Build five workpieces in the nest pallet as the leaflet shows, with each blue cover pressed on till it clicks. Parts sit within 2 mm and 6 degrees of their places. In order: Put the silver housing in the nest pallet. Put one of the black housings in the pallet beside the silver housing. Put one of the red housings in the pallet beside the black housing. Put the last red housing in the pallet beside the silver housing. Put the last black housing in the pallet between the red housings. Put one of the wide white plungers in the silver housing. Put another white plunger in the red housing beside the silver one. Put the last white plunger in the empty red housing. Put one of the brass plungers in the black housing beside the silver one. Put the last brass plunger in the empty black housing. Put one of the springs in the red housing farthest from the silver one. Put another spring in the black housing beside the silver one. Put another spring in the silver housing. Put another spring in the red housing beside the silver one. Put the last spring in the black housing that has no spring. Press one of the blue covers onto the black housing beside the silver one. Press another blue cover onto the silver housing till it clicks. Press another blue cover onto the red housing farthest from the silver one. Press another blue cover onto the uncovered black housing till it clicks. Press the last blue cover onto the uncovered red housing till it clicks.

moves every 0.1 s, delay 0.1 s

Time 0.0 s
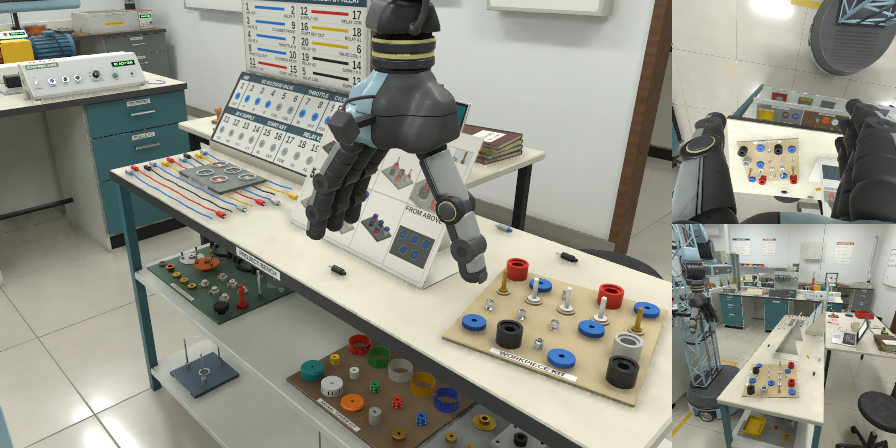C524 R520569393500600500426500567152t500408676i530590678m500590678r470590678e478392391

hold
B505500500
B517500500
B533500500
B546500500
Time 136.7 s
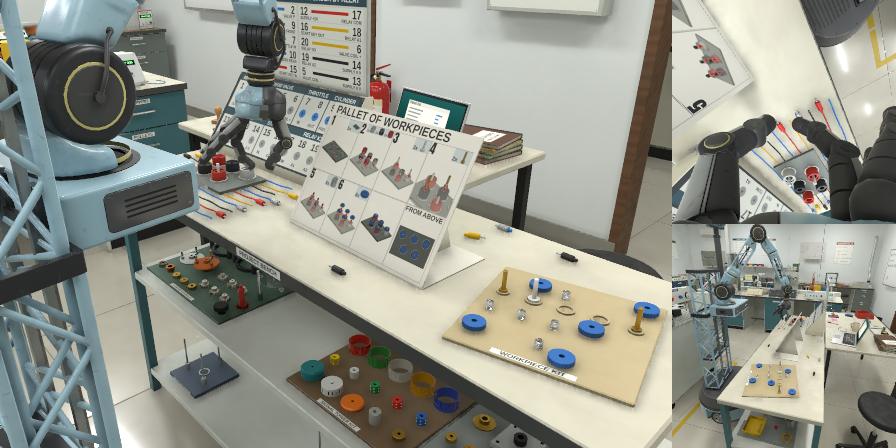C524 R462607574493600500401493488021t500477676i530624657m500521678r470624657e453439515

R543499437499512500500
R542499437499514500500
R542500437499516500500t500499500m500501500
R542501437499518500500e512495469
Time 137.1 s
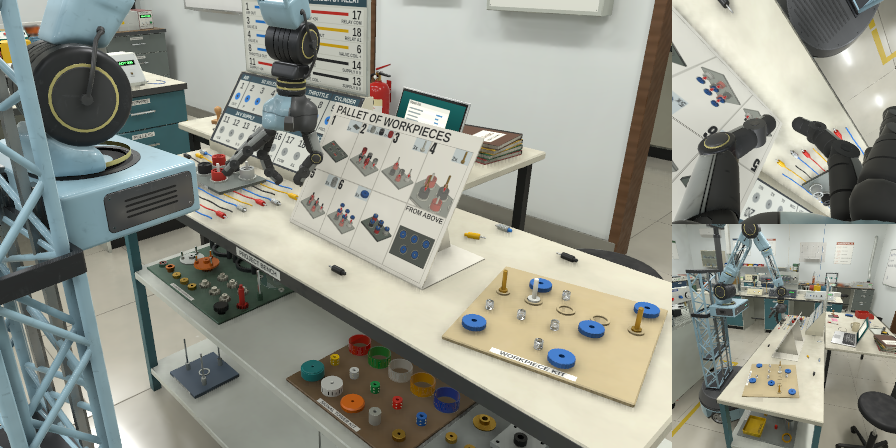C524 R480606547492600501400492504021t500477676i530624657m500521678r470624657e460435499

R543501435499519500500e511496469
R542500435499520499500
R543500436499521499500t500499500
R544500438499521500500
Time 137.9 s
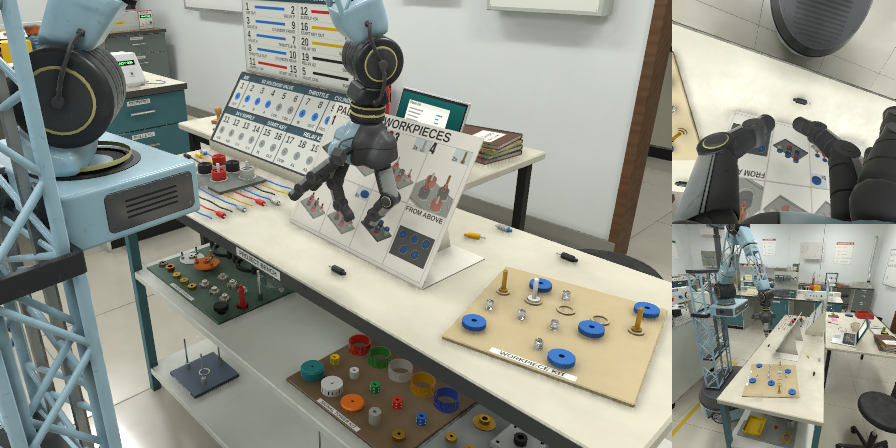C524 R516607494493600505419492558023t500475676i530624657m500522678r470624657e472435471

R548501439499522499500e519510477
R552502442499521500500e523514479
R556503448499520500500e526517483
R561504461499520499500e529522490
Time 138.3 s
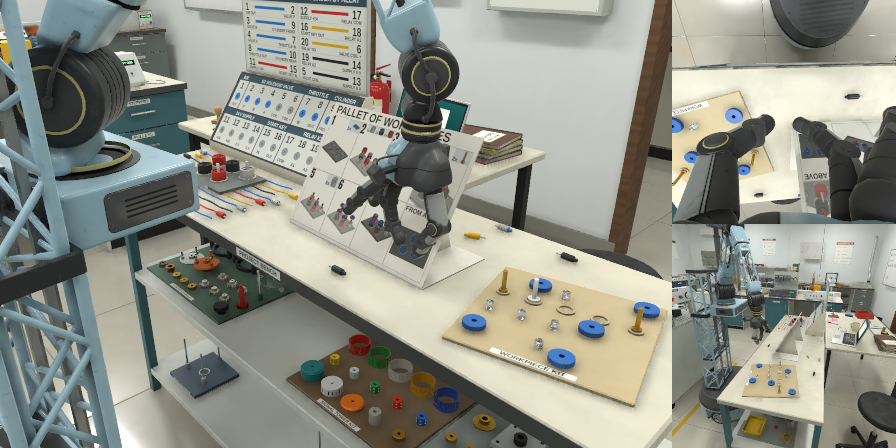C524 R536607468495600506442492581023t500475676i530624657m500522678r470624657e480439460

R565506477499519499500e532525499
R567505502500518499500e533527511
R565504522500516499500
R559503533499514499500
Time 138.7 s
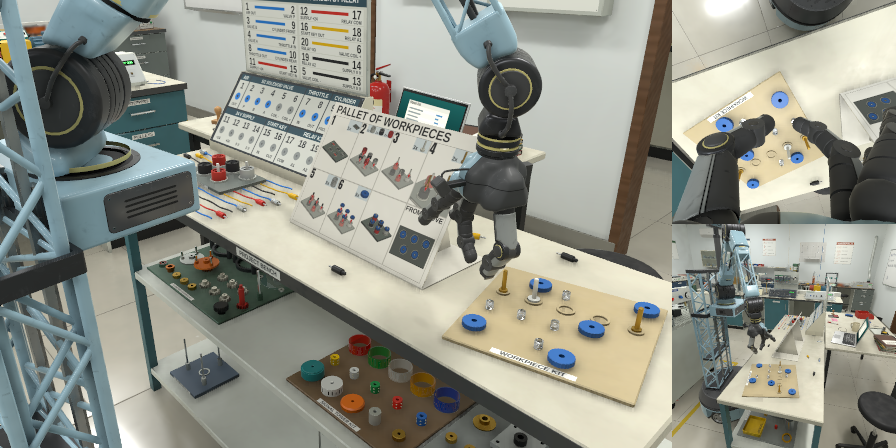C524 R563609458497600508467492594023t500475676i530624657m500522678r470624657e494449458

R553504535499512499500
R543510532499509499500
R533517528500505499500
R520523519500502498500
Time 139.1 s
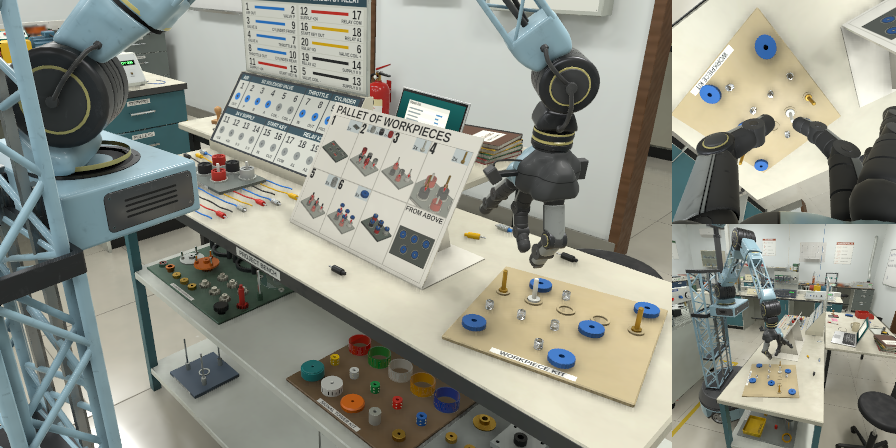C524 R585611470497600507484493598023t500475676i530624657m500522678r470624657e505461468

R510526511
R503524505
R499520503
R499514501
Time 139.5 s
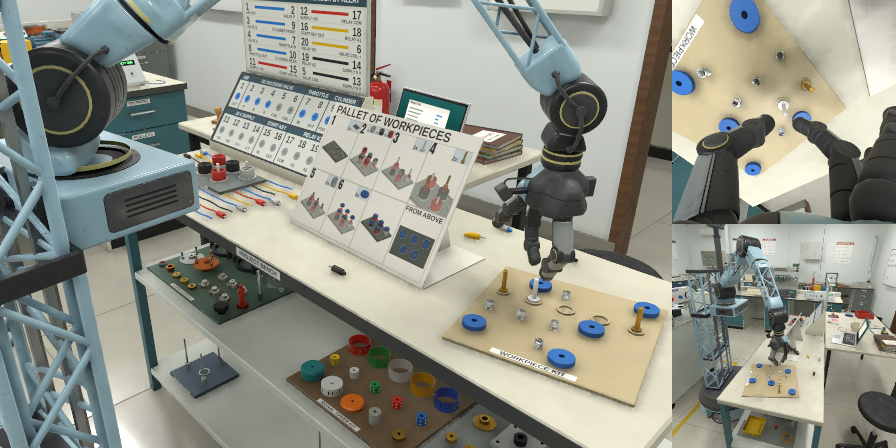C524 R591621475499600507486493599023t500475676i530624657m500522678r470624657e511469471

R498509501
R499504501
hold
hold
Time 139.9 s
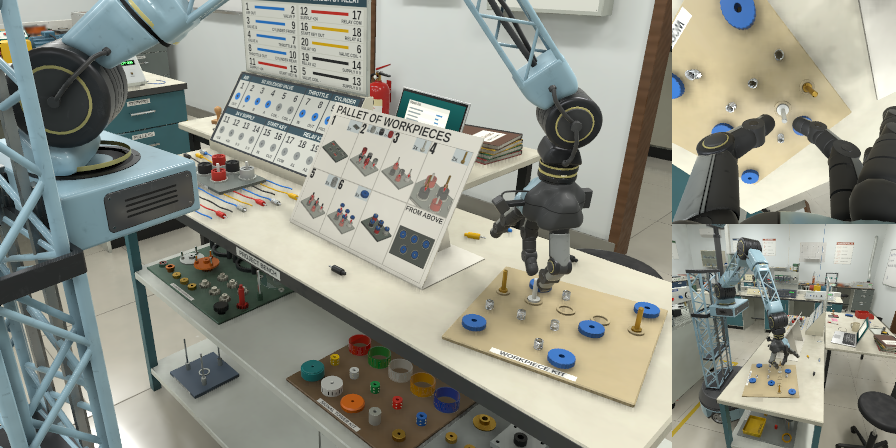C524 R591626476499600507486493599023t500475676i530624657m500522678r470624657e513471471

hold
R500501500m500499500
R500502500t500503499i500497503m500495498r500497503
R501504500t500501500i500501500m500499500r500501500
R501506500
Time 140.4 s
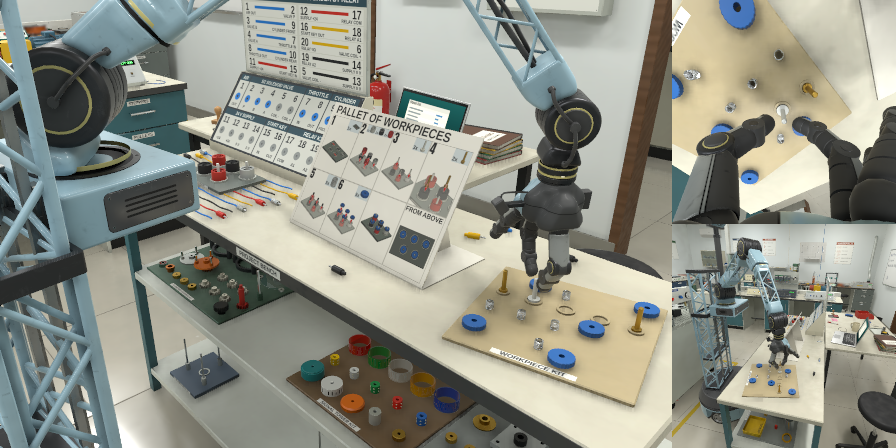C524 R591626476499600507486493599022t500475676i530624657m500521678r470624657e513472471

R500506500t500502500i500499501m500497500r500499501
R499505500t500500501i500500499m500500501r500500499
Rt500501500m500499500r500501499
Rt500503499i500499500m500496499r500499500
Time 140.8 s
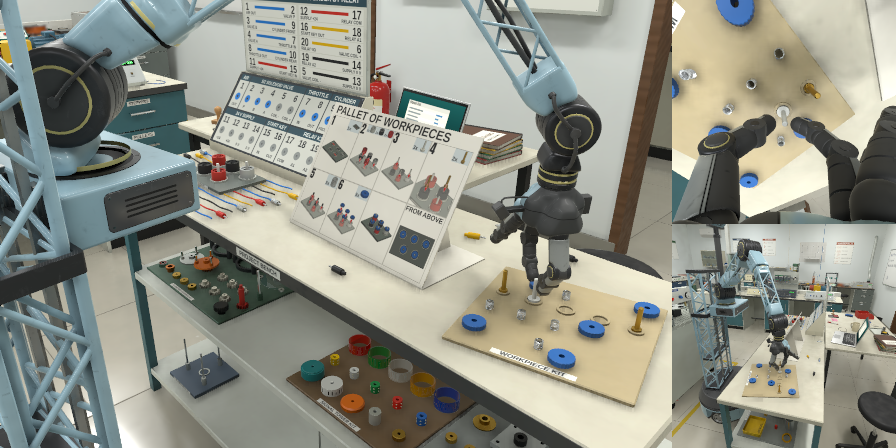C524 R591628476499600507486493599019t500477675i530624658m500519677r470623658e514473471

R500500500t500501500i500503497m500499500r500503497
Rt500501500m500501500r500505496
Ri500505496r500505496
Ri500505496m500502501r500505496
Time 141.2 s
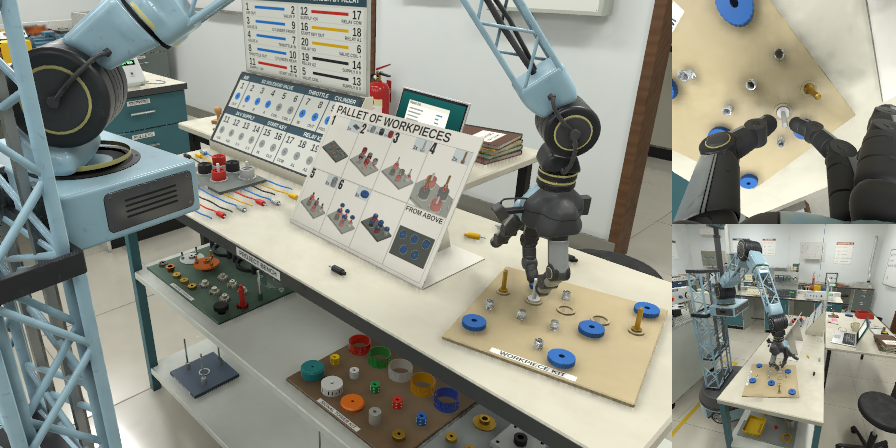C524 R591629476499600507486493599016t500478675i530619662m500518677r470620661e514473471

Rt500501500i500505495m500499500
Rt500504500m500496500
Ri500502498m500495500
Rt500504500
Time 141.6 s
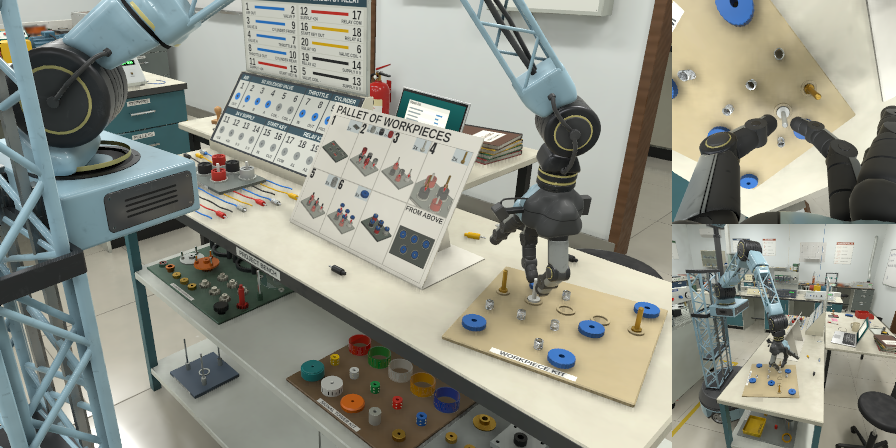C524 R591629476499600507486493599016t500479676i530623658m500518678r470625657e514473471

Rt500504500m500496500
Rt500504500m500495500
Rt500504500m500495500
Rt500504500m500499500
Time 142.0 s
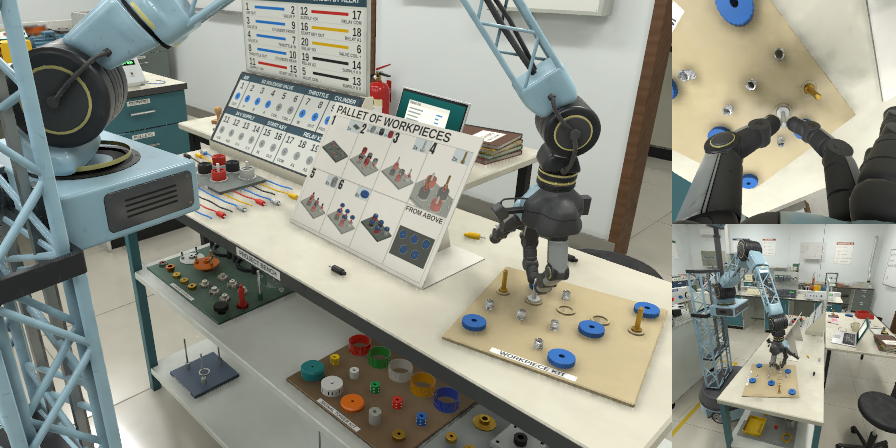C524 R591629476499600507486493599006t500483676i530625657m500513678r470625657e514473471

Rt500501499i500499501m500496498r500498501
Rt500503498i500493506m500492496r500494505
Rr500493506
Rt500505498i500493506m500492497r500492506
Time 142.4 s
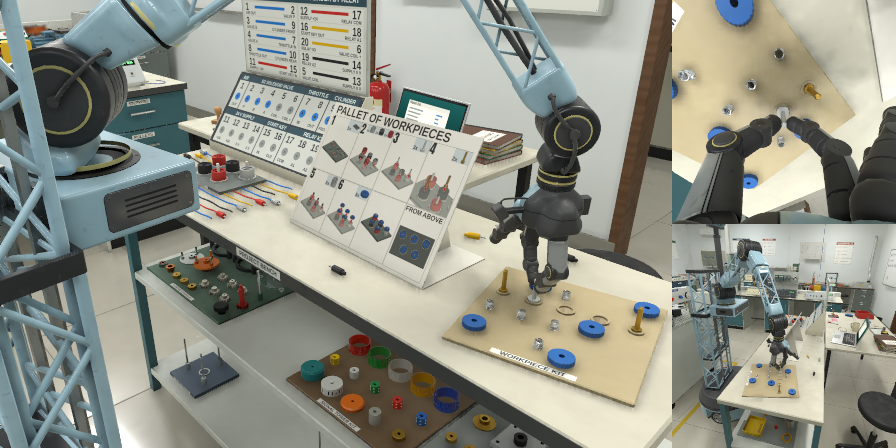C524 R591629476499600507486493599004t500484676i530624658m500512678r470623658e514473471

Ri500492506r500492506
Ri500492506m500493498r500492506
Ri500492506r500492505
Ri500492505r500492505
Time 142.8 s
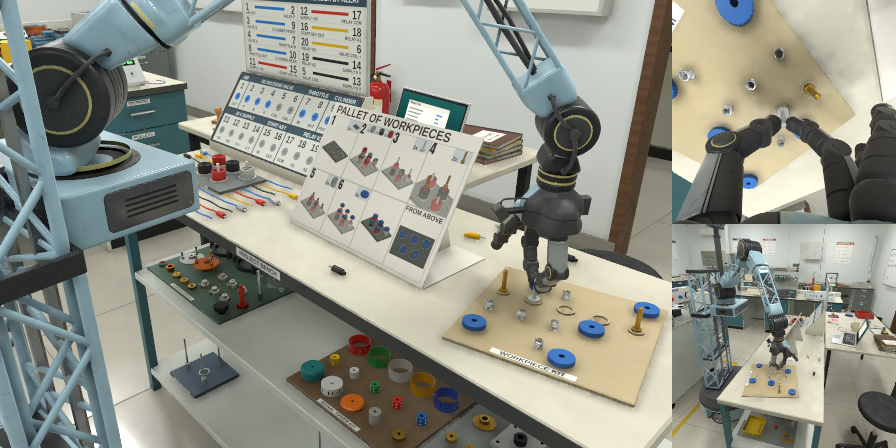C524 R591629476499600507486493599003t500485675i530614666m500512678r470614666e514473471

R499497501r500492505
R499493501r500493504e497497504
R499487500i500496502r500494504e494493504
R499480500t500504499i500495503
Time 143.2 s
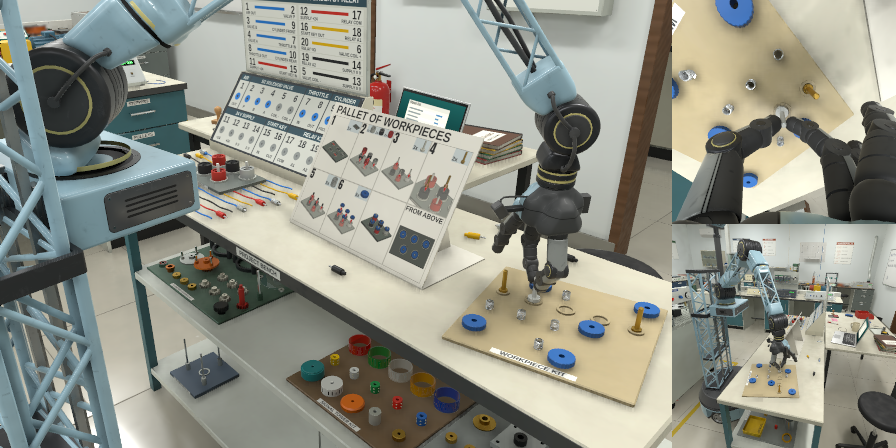C524 R591627476499600507486493599003t500485675i530606671m500512678r470604671e513473471

R500472499
R498467499
R490465494500499501500
R481466486500497501500
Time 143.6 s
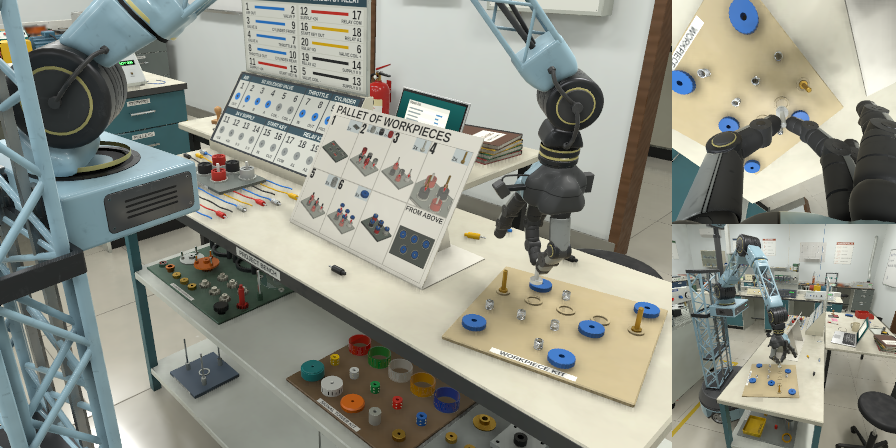C524 R590617476500600507486493599003t500485675i530601673m500512678r470601674e508466471

R466474476500493500500
R452484470500490500500
R437491473500487501500
R428493483500485501500e464467486
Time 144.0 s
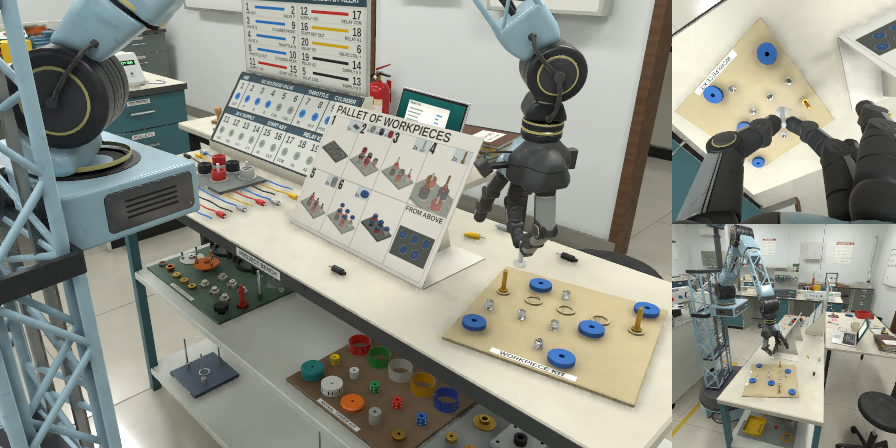C524 R577606467499600507477493597003t500485676i530601674m500512678r470601674e498453465

R422494504500484501500e461467497
R421496525500483501500e461471506
R426500541500481501500
R432503550500480501500
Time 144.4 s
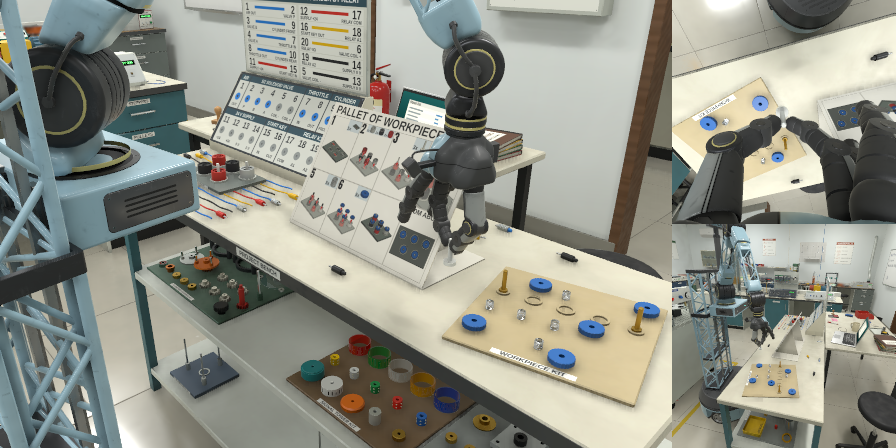C524 R546604467498600507456493589003t500485676i530601674m500512678r470600674e481439462

R436502554499480501500
R438501555500480501500
R439500559500479501500
R440501561500479501500
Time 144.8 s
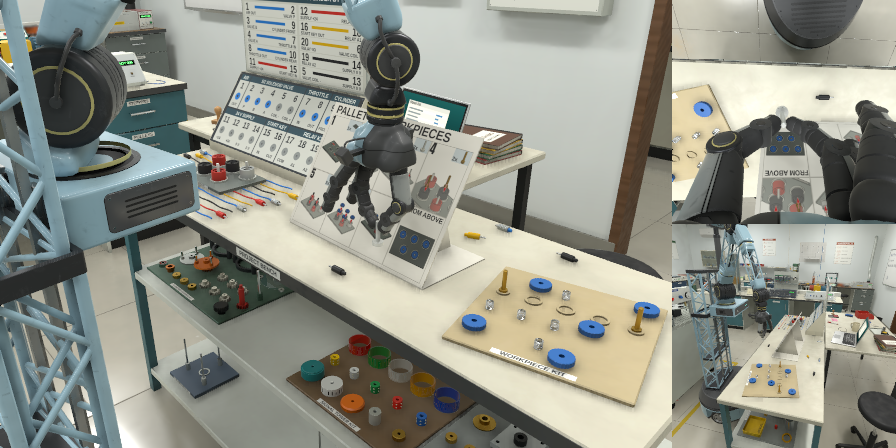C524 R522604486496600505435494575003t500485676i530601674m500512678r470600674e469433470

R443501561500480501500
R445501559501481501500
R445499560501481501500e488499521
R443497564501480501500e494500515
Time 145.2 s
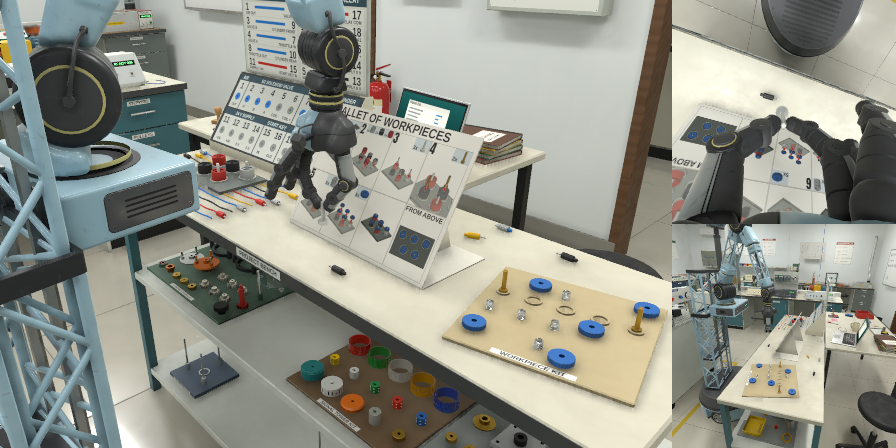C524 R494605514495600503414494550003t500485676i530601674m500512678r470600674e460430482

R441497567500480501500e502504514
R442498568501482501500e509509517
R449499567501484501500e510512525
R457499566501485502500e506513532
